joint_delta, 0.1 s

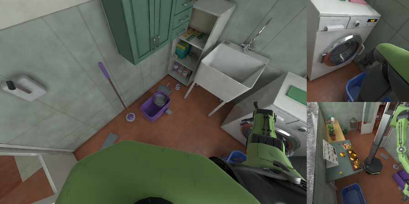R joints 28 39 33 -50 79, 464 -649 243, 13 0 -99, -3 -100 0, 96, tips 15 -12 123, 24 104 125, 6 106 126, -10 40 66. Torso joints 926. Base. Camera 116 11 963, 47 9 -88, 18 -98 0

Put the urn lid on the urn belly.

Rt500500500i500502499m500500500r500500499 B455501474
